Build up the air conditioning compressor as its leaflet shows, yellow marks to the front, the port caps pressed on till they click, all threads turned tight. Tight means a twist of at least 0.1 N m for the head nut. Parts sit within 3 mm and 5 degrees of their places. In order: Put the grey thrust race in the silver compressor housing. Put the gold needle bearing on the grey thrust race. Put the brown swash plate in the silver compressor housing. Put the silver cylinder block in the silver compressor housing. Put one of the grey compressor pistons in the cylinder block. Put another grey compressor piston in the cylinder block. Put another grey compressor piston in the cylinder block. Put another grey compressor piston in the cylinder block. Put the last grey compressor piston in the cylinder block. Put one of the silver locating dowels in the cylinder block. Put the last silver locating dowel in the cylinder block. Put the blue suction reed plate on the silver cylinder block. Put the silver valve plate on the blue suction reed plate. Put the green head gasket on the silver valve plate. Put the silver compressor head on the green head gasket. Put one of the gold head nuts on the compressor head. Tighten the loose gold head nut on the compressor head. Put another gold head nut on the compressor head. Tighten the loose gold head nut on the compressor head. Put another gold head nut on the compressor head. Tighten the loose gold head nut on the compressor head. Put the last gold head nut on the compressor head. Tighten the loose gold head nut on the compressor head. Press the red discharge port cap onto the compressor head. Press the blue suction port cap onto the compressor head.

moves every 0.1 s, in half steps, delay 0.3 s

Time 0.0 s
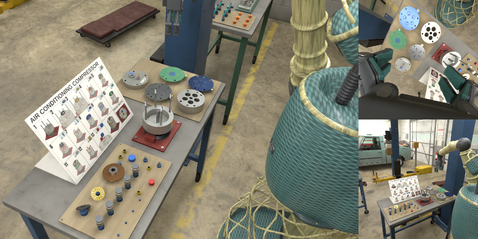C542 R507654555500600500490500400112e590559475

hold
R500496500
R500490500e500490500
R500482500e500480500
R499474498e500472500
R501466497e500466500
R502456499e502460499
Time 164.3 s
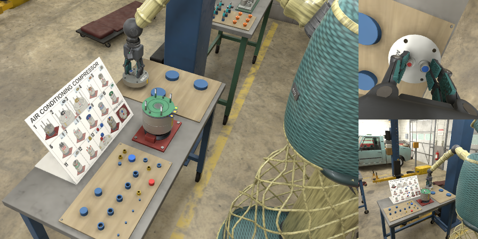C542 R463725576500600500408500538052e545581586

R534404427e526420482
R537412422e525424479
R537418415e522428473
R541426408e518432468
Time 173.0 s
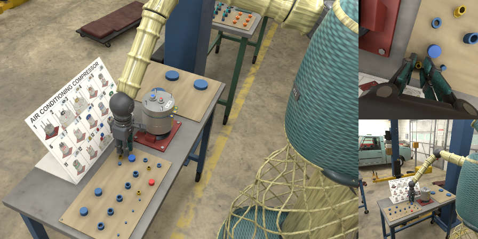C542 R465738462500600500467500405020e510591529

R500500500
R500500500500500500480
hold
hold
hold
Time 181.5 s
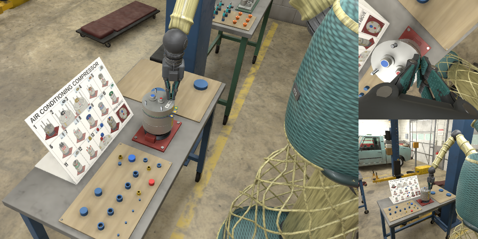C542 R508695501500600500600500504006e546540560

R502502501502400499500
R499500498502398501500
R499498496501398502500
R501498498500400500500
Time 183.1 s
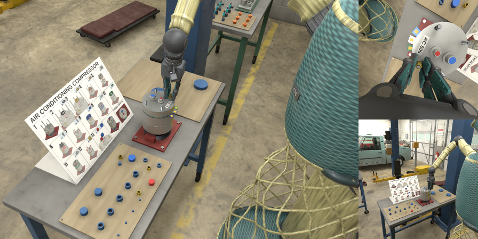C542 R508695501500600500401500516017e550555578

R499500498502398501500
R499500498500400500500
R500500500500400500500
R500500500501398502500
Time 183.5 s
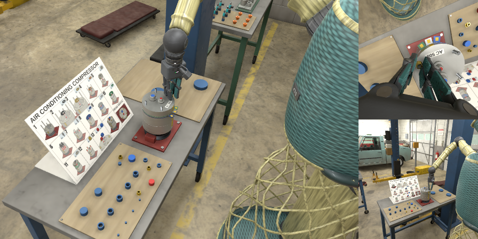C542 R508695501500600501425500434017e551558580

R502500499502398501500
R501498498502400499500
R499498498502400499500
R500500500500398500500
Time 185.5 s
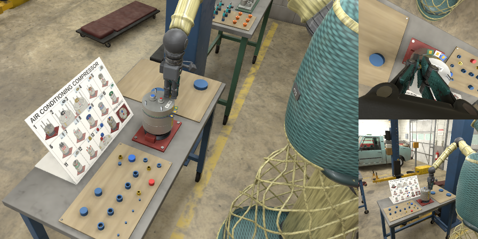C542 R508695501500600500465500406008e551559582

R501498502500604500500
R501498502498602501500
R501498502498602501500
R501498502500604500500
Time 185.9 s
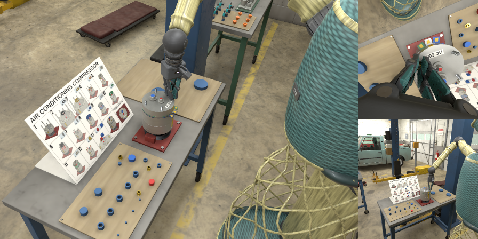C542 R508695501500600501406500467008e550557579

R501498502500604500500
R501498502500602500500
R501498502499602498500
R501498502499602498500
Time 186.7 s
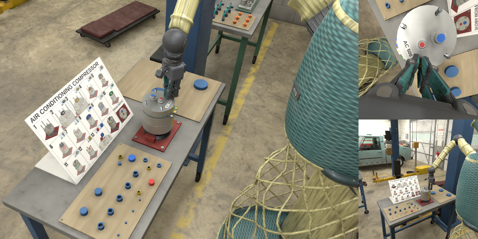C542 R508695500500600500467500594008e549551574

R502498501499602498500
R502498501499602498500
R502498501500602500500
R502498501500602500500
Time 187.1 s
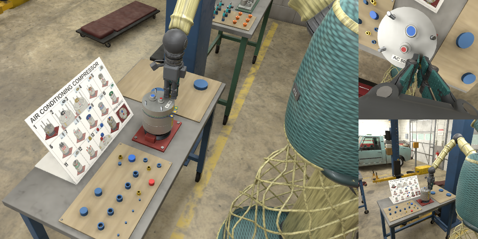C542 R508695500500600500534500594008e548549572

R502498501500604500500
R504498501500602500500
R504498501500570500500
R502498501499530498500
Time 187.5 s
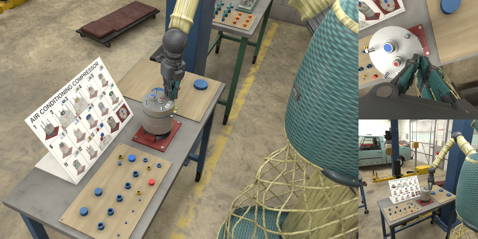C542 R508695501500600500590500543008e547545566

hold
hold
R502500499500500500500
hold
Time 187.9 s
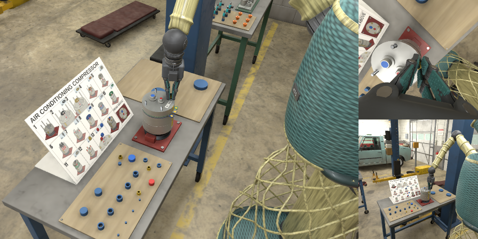C542 R508695501500600500600500502008e546541562

hold
hold
R500500500
hold
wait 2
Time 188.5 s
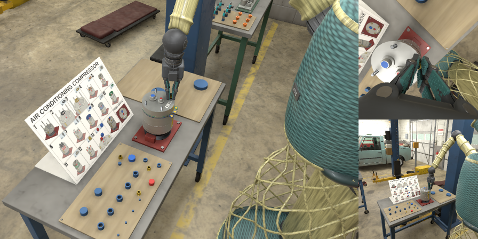C542 R508695501500600500600500502008e546541562

R502498499500456500510
R502498501501412502509
R502498501501398502500
R502498499500400500500
R501498498502398499500
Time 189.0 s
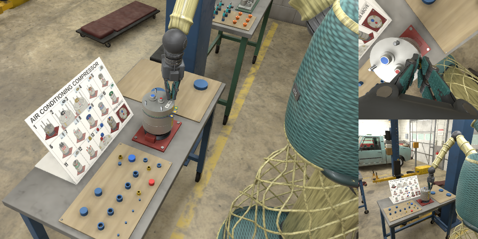C542 R508695501500600500597500525016e547542563

R499500498502398499500
R499500498500398500500
R500500500500398500500
R500500500501400502500
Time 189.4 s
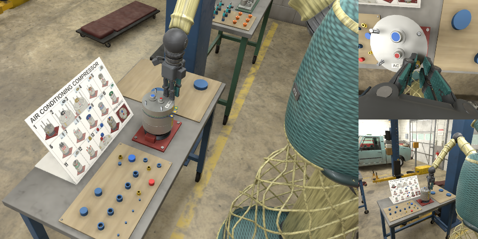C542 R509695501500600501551499586017e548547570

R500500500501398502500
R501500498500400500500
R501500498502398499500
R500500500502398501500
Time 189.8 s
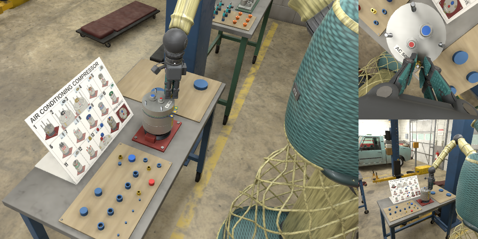C542 R508695501500600500476500597017e549551574

R500500500500398500500
R500498500500398500500
R500498500500400500500
R499500498502398499500
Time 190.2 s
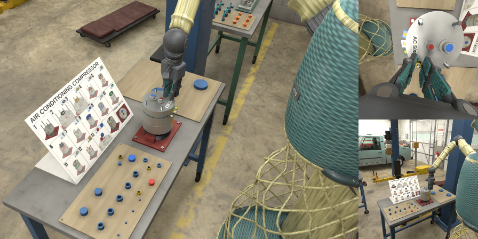C542 R508695501500600501414499552017e550554577

R499500498502398501500
R499500498501400502500
R502500499500400500500
R502500499502398499500
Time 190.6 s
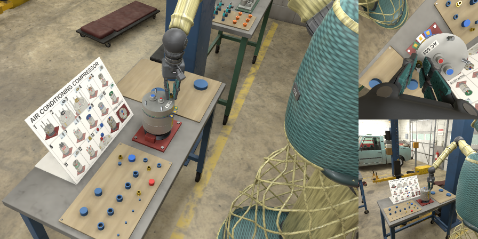C542 R508695501500600501403500476017e550557579

R500500500502396499500
R499500498500398500500
R499498498500400500500
R500498500501400502500
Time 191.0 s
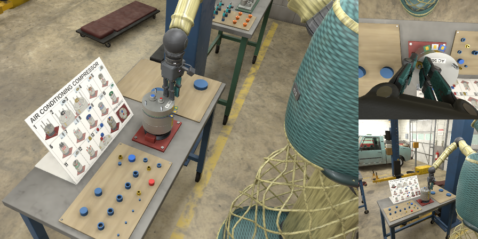C542 R509695501500600501448500415017e551559581

R500500500501398502500
R500500500502398499500
R499500498502418499500
R501500498500458500500
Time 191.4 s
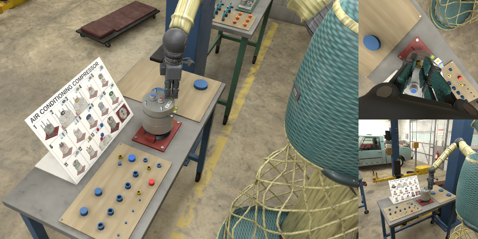C542 R508695501500600500523500403017e551560583

hold
hold
R500500500500500500500
hold
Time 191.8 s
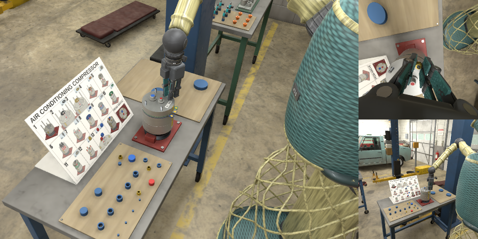C542 R508695501500600500565500424017e552562584

hold
R502498499500544500483
R502498501500588500500
R502500499500600500500
R501500502500600500500
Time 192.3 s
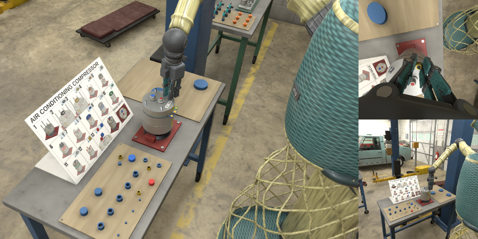C542 R508695501500600500554500416017e552561584

R503500503500602500500e500498500
R503500503499602498500
R503500503499602498500
R503500503499602498500
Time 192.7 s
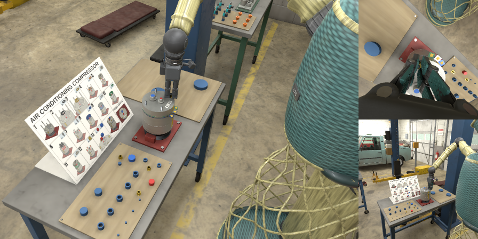C542 R508695501499600500489500401008e551560582

R503500503499602498500
R503500503500602500500
R503500503500602500500
R503500503499602498500
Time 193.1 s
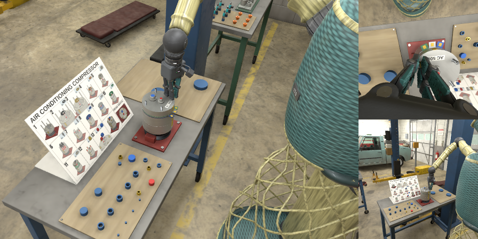C542 R508695501500600500422500437008e551559582

R503500503499602498500
R503500503499602498500
R503500503499602498500
R502500501500602500500
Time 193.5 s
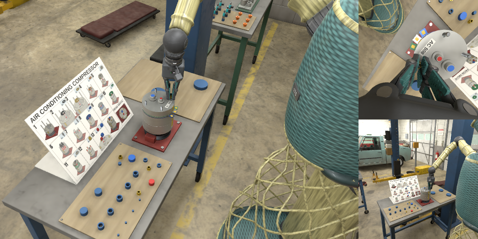C542 R508695501500600500401500510008e550557580

R502498501500602500500
R502498501499602498500
R502498501499602498500
R502498501499602498500
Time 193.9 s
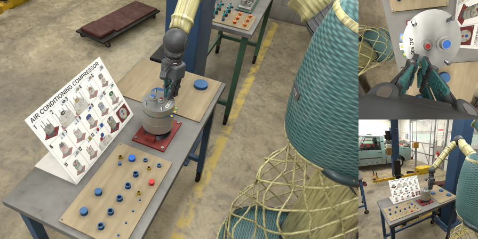C542 R508695501499600500437500577008e550554577

R502498501499600498500
R502498501499602498500
R502498501500602500500
R502498501500602500500
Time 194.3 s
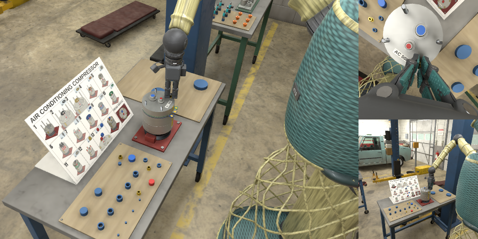C542 R508695501500600500519500598008e549550573

R502498501499602498500
R502498501499602498500
R502498501499604498500
R502498499499582498500
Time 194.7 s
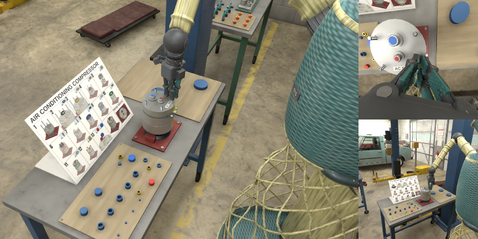C542 R508695501499600500577501564008e548547569

R502498499502542499500
hold
hold
R502498501500456500510
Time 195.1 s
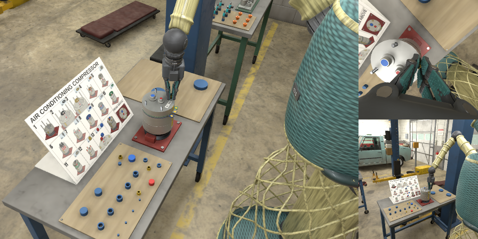C542 R508695501500600500600500503008e547542563

R502498501500412500500
R502498501502398499500
R500500500502398499500
R499500498500398500500
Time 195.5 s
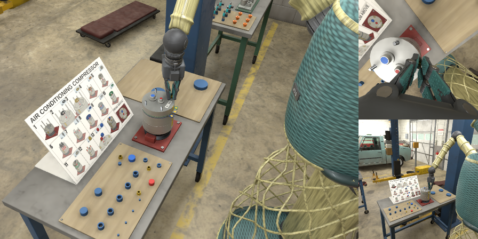C542 R509695501500600500594500534018e548544566

R499500498501398502500
R500500500501398502500
R500500500502398499500
R499498498502400499500
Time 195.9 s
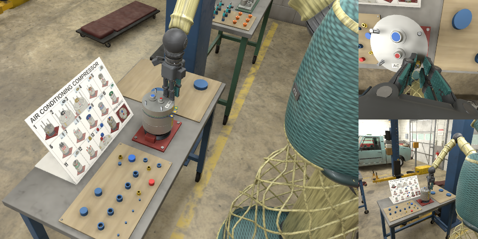C542 R509695501500600500551500586018e548548571

R499500498500398500500
R502500499500398500500
R502500501501398502500
R500500500501398502500
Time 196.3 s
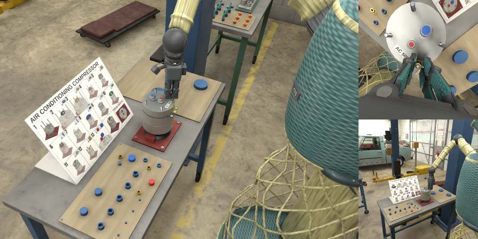C542 R508695501500600500467500594018e549552575

R499500498500400500500
R499498498502400499500
R500498500502398501500
R502500499500398500500
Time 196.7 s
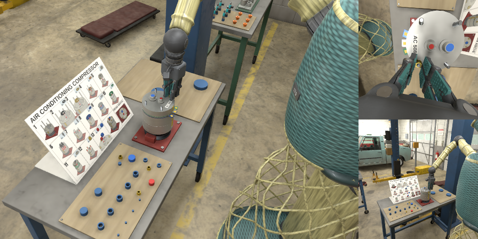C542 R509695501500600500414500552018e550554578

R502500499500398500500
R500500500500400500500
R500500500502400499500
R500500500502400501500
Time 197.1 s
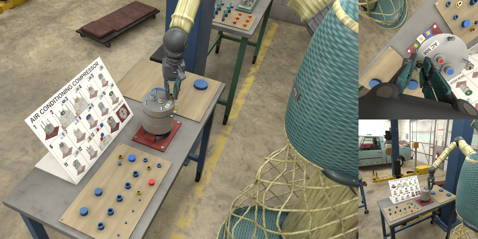C542 R509695501500600500406500467018e551557581

R499500498501398502500
R501498498500398500500
R500500500502398499500
R500500500502398499500
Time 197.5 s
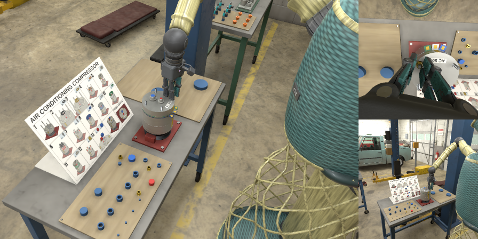C542 R509695501500600500456500410018e551559582

R500500500500400500500
R502500499500400500500
R502498499501418502500
R499498498501458502500
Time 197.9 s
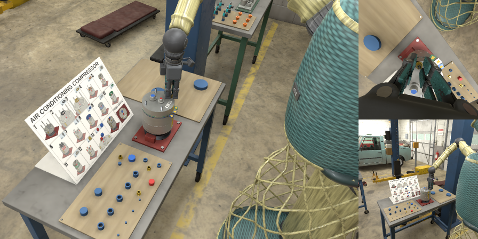C542 R508695501500600500523500403018e551560583

R499500498
hold
hold
R502500499500544500482
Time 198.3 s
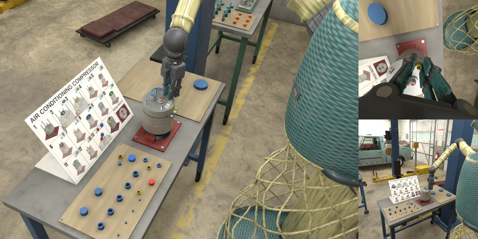C542 R509695501500600500565500424018e552561584

R502500501499588498500
R500500500499600498500e499498498
R501500504500602500500
R503500505500604500500
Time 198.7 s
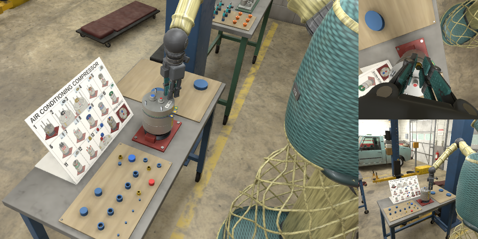C542 R509695501500600500546500411013e552561584

R503500505499602498500
R503500505499602498500
R503500505499602498500
R503500505499602498500
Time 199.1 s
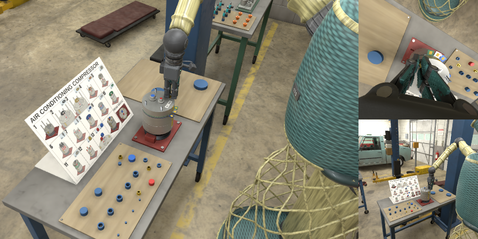C542 R508695501500600500461500408008e551560582

R503500505499604498500
R503500503501602498500e499492496
R503500503501602498500
R503500503499604498500
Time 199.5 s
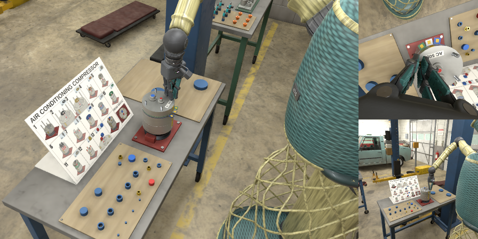C542 R508695501499600499412499453008e551558581

R503500503500604500500
R503500503500602500500
R503500503499600498500
R503500503499602498500
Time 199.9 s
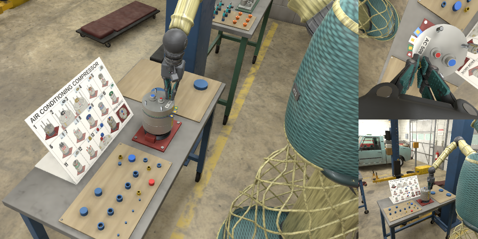C542 R508695501500600500404500530008e550557580

R503500503499604498500
R503500503499604498500
R502500501499604498500
R502500501499602498500
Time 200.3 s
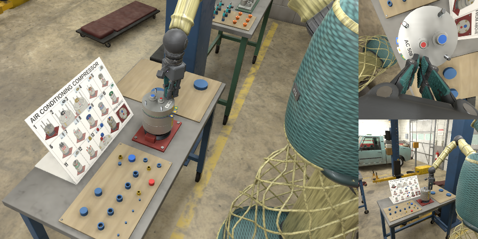C542 R508695501500600500461500592008e550553576

R502500501499602498500
R502500501499604498500e496486485
R502500501499602498500
R502500501499602498500
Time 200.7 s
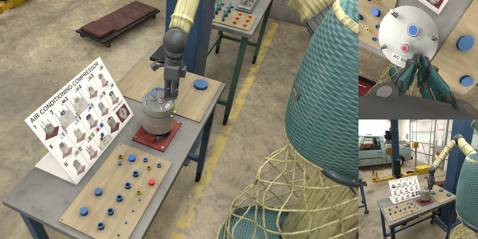C542 R508695501500600500528501596008e549551574

R502500501499602498500
R502500499499602498500
R502500499499584498500
R502500499500542500500
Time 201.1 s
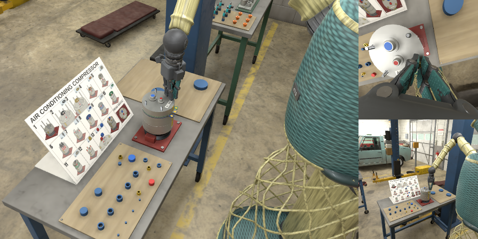C542 R508695501500600500588501548008e548547570

R502500499502510499500
hold
hold
R502500501500456500510
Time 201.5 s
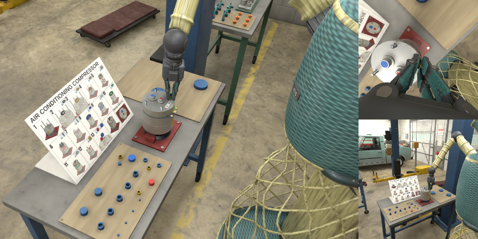C542 R508695501499600500600501503008e547543565

R502500501500414500500
R502500501502400499500
R500500500502398499500
R499500498500398500500
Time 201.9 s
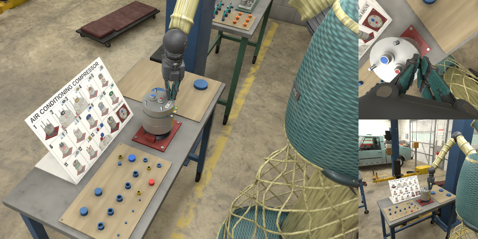C542 R508695501500600500597500525012e547544566

R499500498500398500500
R502500501501398502500
R500500500501398502500
R500500500502398499500
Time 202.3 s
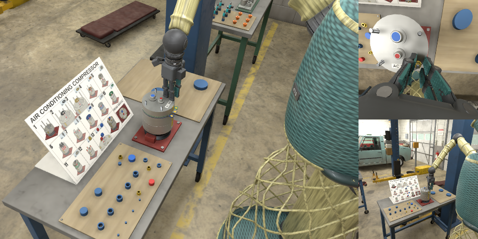C542 R509695501500600500551500586018e548549571

R500500500502400499500
R501500498500398500500
R502500499500398500500
R500500500501400502500
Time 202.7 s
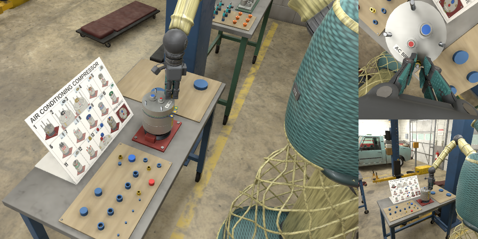C542 R509695501500600501476499597018e549552575

R500500500501400502500
R500498500502398499500
R500498500502398499500
R501500498500398500500
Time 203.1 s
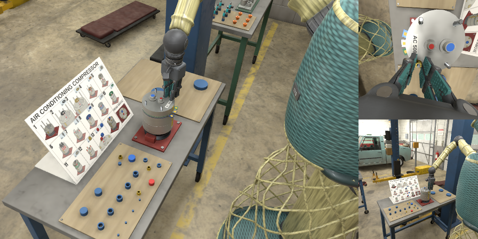C542 R509695501500600500415500552018e550555578

R502500499500398500500
R500500500501398502500
R500500500501398502500
R502500499502398499500
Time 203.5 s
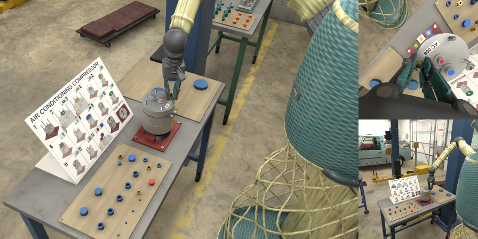C542 R509695501500600500406500467018e551558581

R502500499502400499500
R502500499502398499500
R500498500500400500500
R502498499500400500500
